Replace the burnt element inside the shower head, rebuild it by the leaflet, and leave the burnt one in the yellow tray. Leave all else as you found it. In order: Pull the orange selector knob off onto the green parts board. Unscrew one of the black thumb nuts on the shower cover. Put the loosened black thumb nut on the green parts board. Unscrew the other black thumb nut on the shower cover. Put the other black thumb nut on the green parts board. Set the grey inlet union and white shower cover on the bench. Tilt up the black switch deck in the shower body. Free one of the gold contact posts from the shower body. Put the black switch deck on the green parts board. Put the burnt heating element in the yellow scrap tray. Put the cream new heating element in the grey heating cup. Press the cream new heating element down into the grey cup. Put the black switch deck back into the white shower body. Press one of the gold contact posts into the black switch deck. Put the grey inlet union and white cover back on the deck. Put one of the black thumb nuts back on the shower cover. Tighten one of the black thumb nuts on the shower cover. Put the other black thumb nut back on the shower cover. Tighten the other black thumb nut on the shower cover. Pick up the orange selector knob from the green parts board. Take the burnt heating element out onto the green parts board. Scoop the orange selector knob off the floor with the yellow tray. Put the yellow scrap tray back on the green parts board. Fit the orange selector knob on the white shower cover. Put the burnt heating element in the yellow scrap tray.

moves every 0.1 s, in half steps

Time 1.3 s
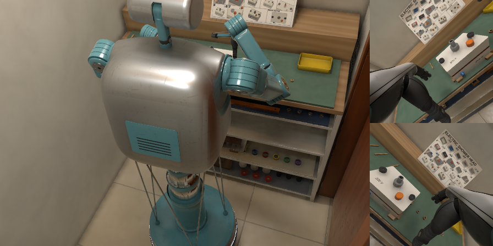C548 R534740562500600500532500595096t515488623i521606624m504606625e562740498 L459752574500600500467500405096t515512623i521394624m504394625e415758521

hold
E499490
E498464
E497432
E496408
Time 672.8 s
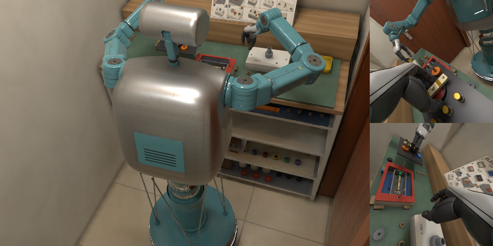C548 R551756589500600500451500587021t523542624i521597625m504561625e593723505 L468758614501600499413502549047t515484624i522421625m504423625e403726578

L549498473
L549496473
L550494474
L547496473t503473494i498517497m500510498
L545496474
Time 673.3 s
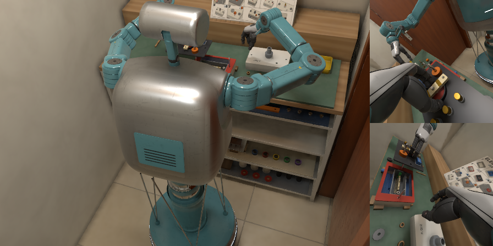C548 R551756589500600500451500587021t523542624i521597625m504561625e593723505 L481757607501600499413502549047t515484624i522421625m504423625e409728579

L544498475
L545498474
L548500471e524498500
L550500470
L548498471
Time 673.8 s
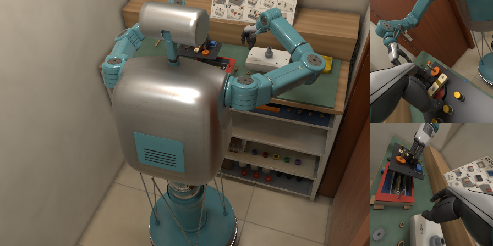C548 R551756589500600500451500587021t523542624i521597625m504561625e593723505 L493758600501600499413502549047t516484624i521421625m504424625e416728579

L547500473
L545500474
L544500475
L538498478
L530500484
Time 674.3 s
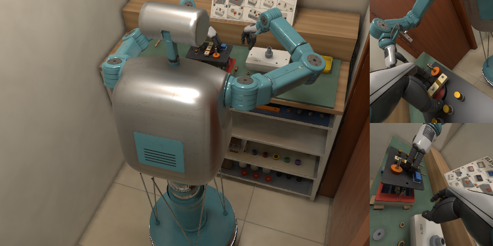C548 R551756589500600500451500587021t523542624i521597625m504561625e593723505 L505758594501600499413502549047t516484624i521421625m504424625e424728578

L516500492
Lt501473494
hold
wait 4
L501500502t500473494
L503502501501502502500
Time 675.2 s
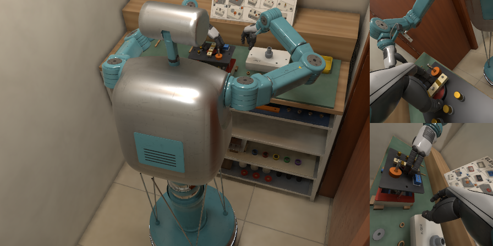C548 R551756589500600500451500587021t523542624i521597625m504561625e593723505 L507758593502600499413502549047t516484624i521421625m504424625e426729578

L503502501501504502500
L503502501501504502500
L503502501501504502500
L502502499
L500502500501502502500
